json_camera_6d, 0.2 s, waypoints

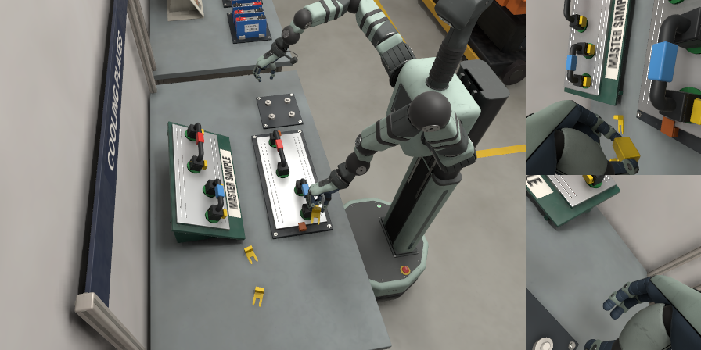R 10 -394 1611, 0 60 80, -98 14 -11, 35, tips 13 15 105, 20 63 105, 5 63 106, -8 34 55. L 169 105 1254, -6 88 47, 99 12 -9, 13, tips 13 -22 104, 13 -56 106, 5 -37 53, -9 -35 48. Base. Camera 1199, 0 -60 -80
{"right": {"position": [0.010, -0.394, 1.611], "rotation": [0.174, 0.786, -0.593, -0.985, 0.136, -0.108], "gripper": 0.035, "thumb": [0.013, 0.015, 0.105], "index": [0.020, 0.063, 0.105], "middle": [0.005, 0.063, 0.106], "ring": [-0.008, 0.034, 0.055]}, "left": {"position": [0.169, 0.105, 1.254], "rotation": [0.132, -0.455, 0.881, 0.989, 0.118, -0.087], "gripper": 0.013, "thumb": [0.013, -0.022, 0.104], "index": [0.013, -0.056, 0.106], "middle": [0.005, -0.037, 0.053], "ring": [-0.009, -0.035, 0.048]}, "base": [0.000, 0.000, 0.000]}

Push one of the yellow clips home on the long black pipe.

{"right": {"position": [0.010, -0.394, 1.610], "rotation": [0.174, 0.787, -0.592, -0.985, 0.136, -0.109], "gripper": 0.035, "thumb": [0.013, 0.015, 0.105], "index": [0.020, 0.062, 0.105], "middle": [0.005, 0.063, 0.106], "ring": [-0.008, 0.034, 0.055]}, "left": {"position": [0.164, 0.065, 1.272], "rotation": [0.367, -0.408, 0.836, 0.914, 0.325, -0.243], "gripper": 0.000, "thumb": [0.014, -0.034, 0.101], "index": [0.014, -0.044, 0.102], "middle": [0.005, -0.037, 0.053], "ring": [-0.009, -0.035, 0.047]}, "base": [0.000, 0.000, 0.000]}
